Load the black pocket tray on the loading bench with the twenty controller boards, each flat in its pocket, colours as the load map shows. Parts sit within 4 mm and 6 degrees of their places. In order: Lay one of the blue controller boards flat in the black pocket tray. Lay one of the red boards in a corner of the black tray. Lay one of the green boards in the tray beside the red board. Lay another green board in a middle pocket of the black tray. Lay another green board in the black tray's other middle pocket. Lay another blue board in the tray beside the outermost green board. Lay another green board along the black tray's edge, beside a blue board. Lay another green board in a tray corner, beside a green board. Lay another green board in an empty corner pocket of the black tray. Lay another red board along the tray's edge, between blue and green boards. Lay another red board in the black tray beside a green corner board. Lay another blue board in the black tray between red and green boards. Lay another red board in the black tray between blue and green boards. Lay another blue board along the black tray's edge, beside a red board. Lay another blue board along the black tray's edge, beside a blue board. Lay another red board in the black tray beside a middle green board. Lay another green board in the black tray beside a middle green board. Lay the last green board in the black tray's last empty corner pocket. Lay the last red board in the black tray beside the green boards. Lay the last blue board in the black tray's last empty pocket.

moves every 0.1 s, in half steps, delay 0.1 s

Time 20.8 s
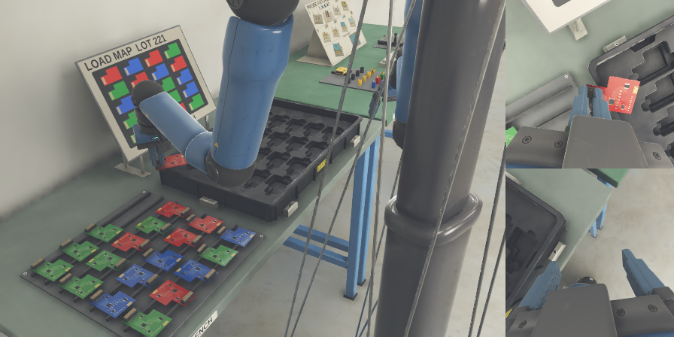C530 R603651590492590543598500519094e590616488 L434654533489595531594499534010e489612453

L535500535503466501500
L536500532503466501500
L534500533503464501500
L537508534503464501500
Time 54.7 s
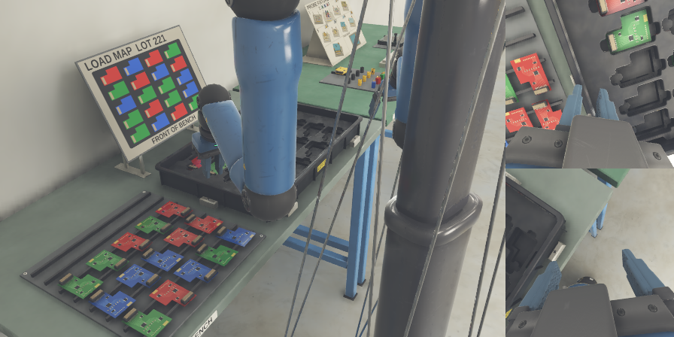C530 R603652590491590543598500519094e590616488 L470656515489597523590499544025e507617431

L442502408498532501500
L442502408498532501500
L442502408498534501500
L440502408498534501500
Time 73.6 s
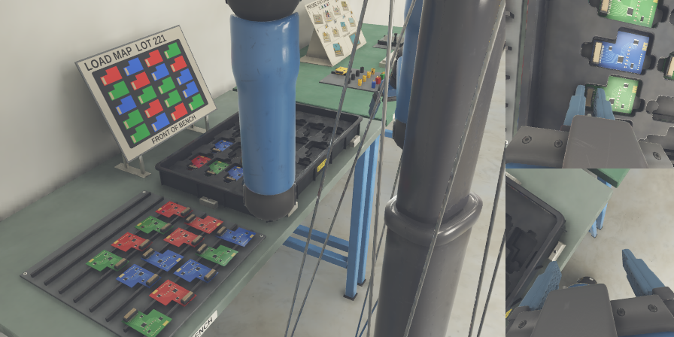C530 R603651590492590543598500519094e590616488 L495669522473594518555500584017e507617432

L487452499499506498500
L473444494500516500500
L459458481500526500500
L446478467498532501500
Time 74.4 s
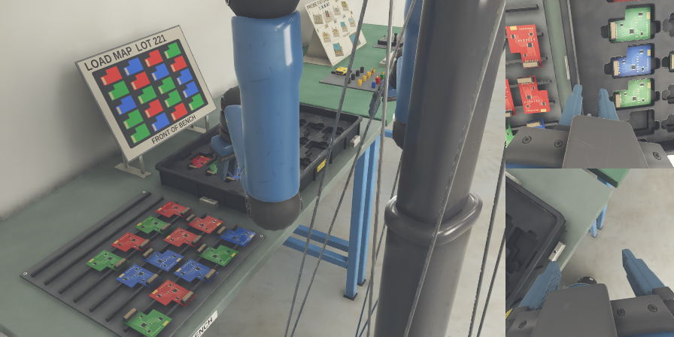C530 R603651590492590543598500519094e590616488 L479656513482595524578499562025e509616423

L430500435498534501500
L431500432498532501500
L432502425498532501500
L437500421498530501500
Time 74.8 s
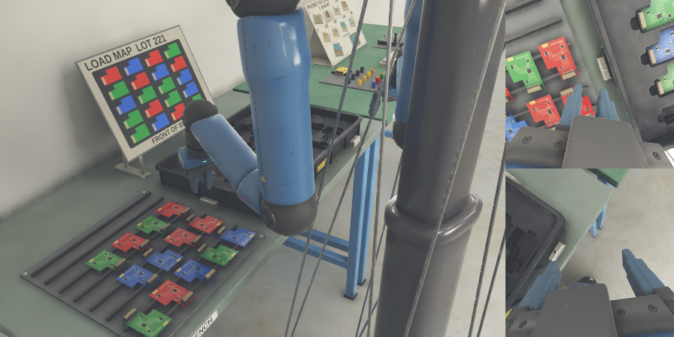C530 R603651590492590543598500519094e590616488 L463656498489595528592499540025e516615419

L441500417496528502500
L447502414496528502500
L452504410498528501500
L455506408498528501500
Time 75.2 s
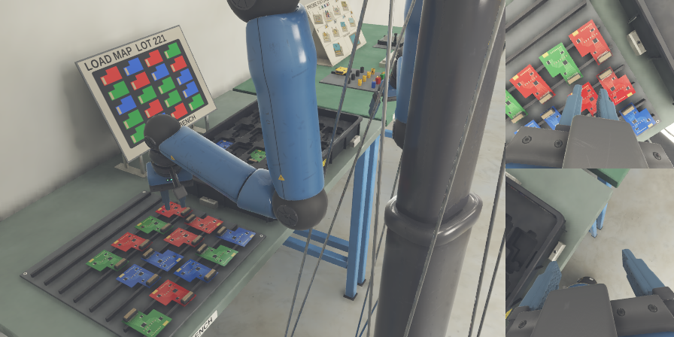C530 R603651590492590543598500519094e590616488 L450656480495596529598500518025e520615423

L461506406496530502500
L466506403496530500500
L472508401496530500500
L475510399496530502500
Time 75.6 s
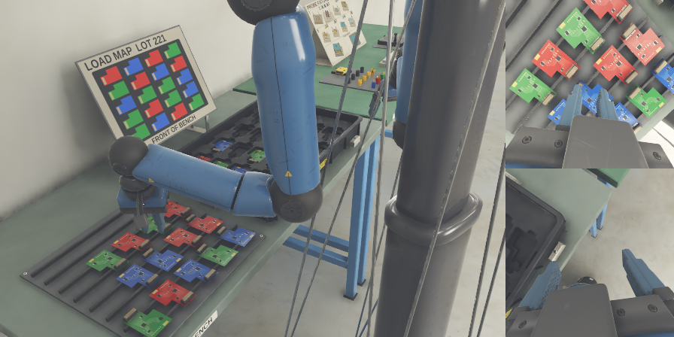C530 R603652590492590543598500519094e590616488 L442657459501596529600500496025e518616429

L484514398496532500500
L488516398496532500500
L491520401496534502500
L496524406496536502500
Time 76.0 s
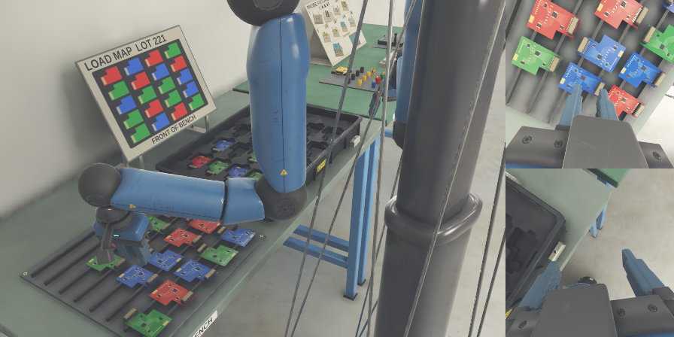C530 R603651590492590543598500519094e590616488 L438660437507596527596500472025e511617431

L498526420496532500500
L499526439496526500500
L500522456496518500500
L501518471497512499500
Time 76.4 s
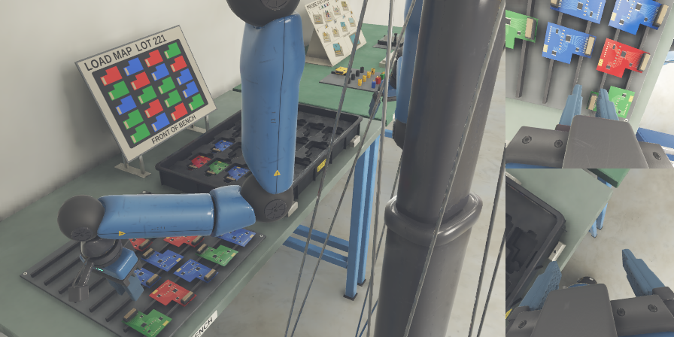C530 R603651589492590543598500519094e590616488 L437665419512596524587501450025e505617430

L501510487
hold
hold
hold
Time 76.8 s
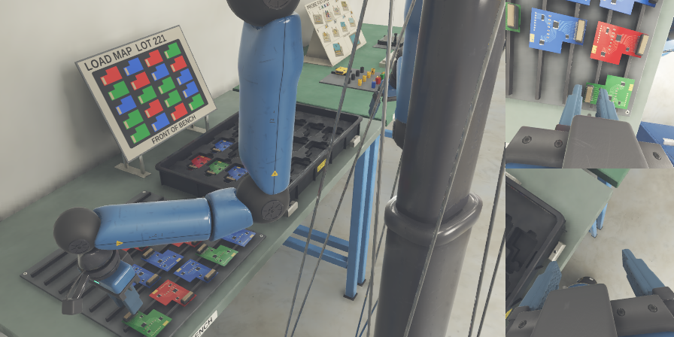C530 R603651590492590543598500519094e590616488 L437668416514596522584500446025e504617430

L500512500
L500524500
L500524500
L500514500
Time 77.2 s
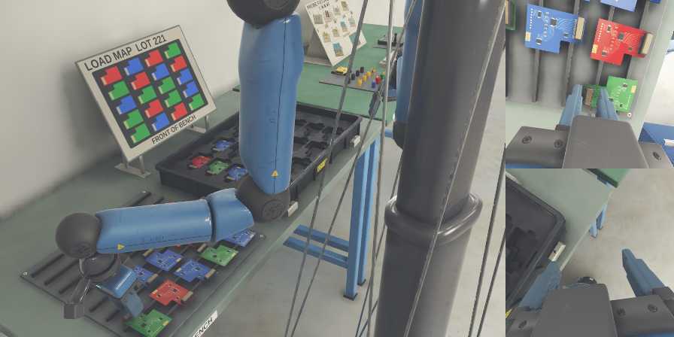C530 R603651590492590543598500519094e590616488 L437671416514597522584500446025e504617430

L500506500
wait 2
L500498500500500500475
hold
L499500498
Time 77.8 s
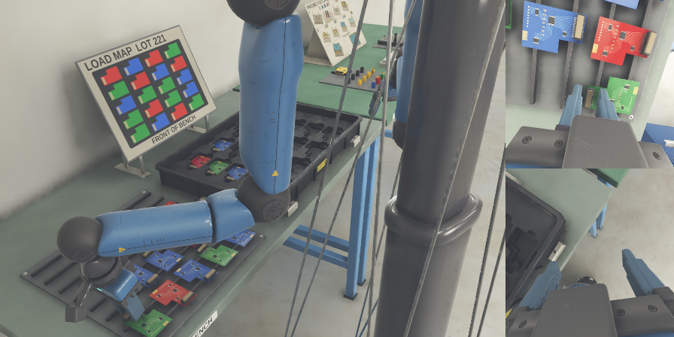C530 R603651590492590543598500519094e590616488 L437672416514597522584500446025e504617430

hold
hold
hold
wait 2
L500484500
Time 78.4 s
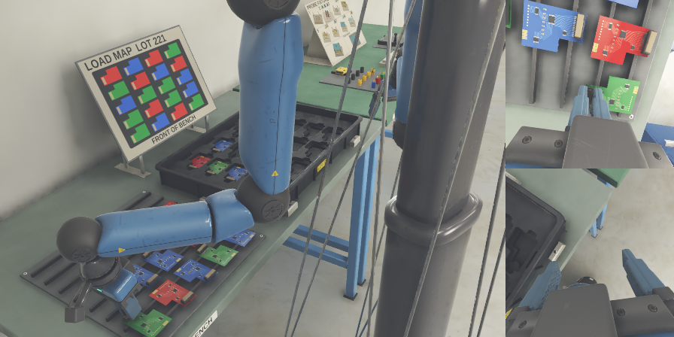C530 R603651590492590543598500519094e590616488 L437673415514597522584500446010e504617430

L500468504
L495456518499492503500
L491452534500480504500
L493456558501470502500
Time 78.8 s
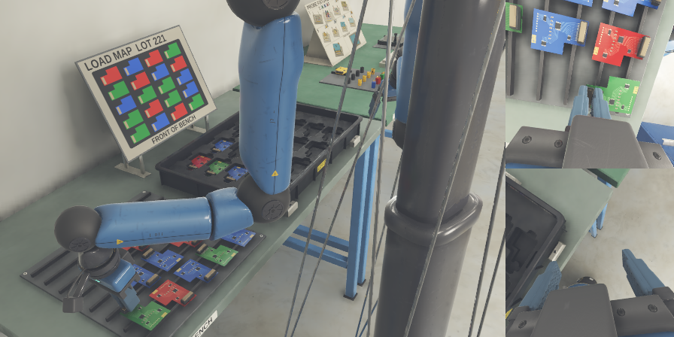C530 R603651589492590543598500519094e590616488 L437666417513597522585501448010e505617430

L498464580504466498500
L504474594505464496500
L508480603507464495500
L514484607505466498500
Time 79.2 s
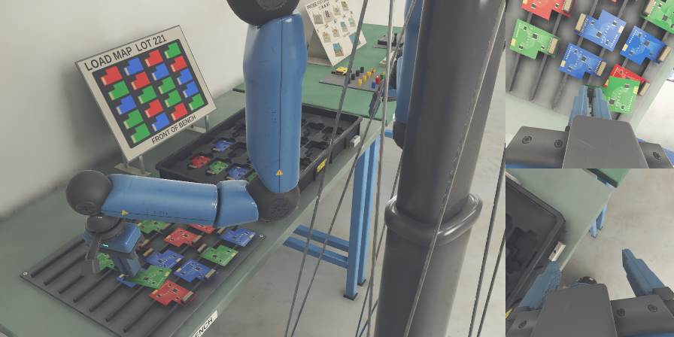C530 R603651590492590543598500519094e590616488 L436658433507597525596501471010e509617431

L523488606504468498500
L531492606504468500500
L539494603506470499500
L544494601506472499500
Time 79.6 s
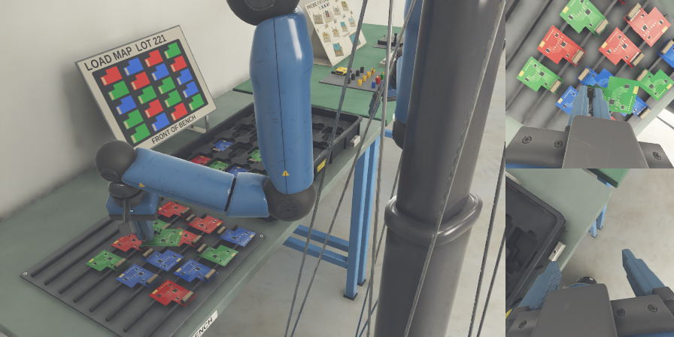C530 R603651590492590543598500519094e590616488 L441656457501596528600500496010e517616429

L549494596504472500500
L558496592504474498500
L565498587504474498500
L569500583504474500500
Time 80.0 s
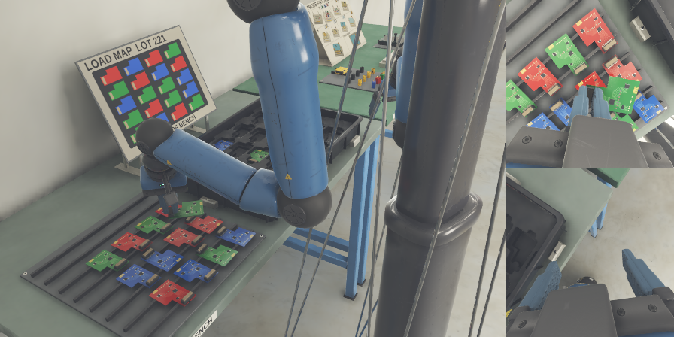C530 R603652590492590543598500519094e590616488 L452654478495595530599499517010e522615422

L572500580504474500500
L579500575503472501500
L584500568503472501500
L588500562504470498500
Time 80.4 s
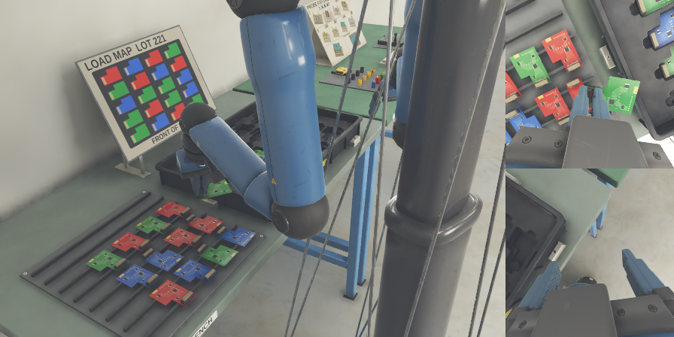C530 R603651590492590543598500519094e590616488 L468654496488595529593500537010e519614414

L592500556504468498500
L593500547504466500500
L591500539503464501500
L586502532502462499500
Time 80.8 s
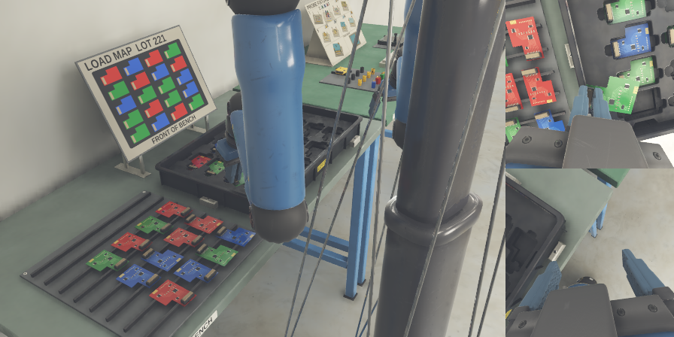C530 R603651590492590543598500519094e590616488 L487654508480594528581499559010e509615414

L578508524502464499500
L564524516503468501500
L547536508503474501500
L529538501500484500500
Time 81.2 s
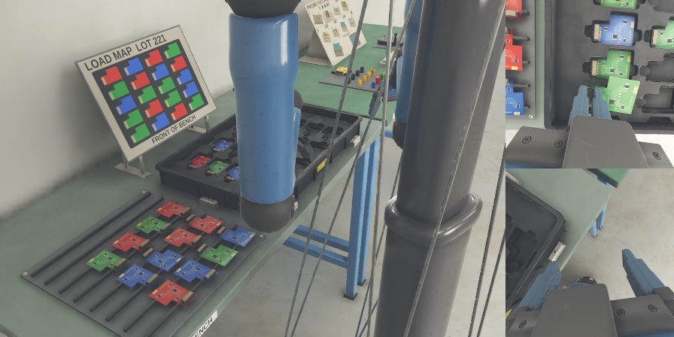C530 R603652590492590543598500519094e590616488 L504657514472593523562499579010e506616423

L513532494499492498500
L505516496
L501504497500498500500
hold
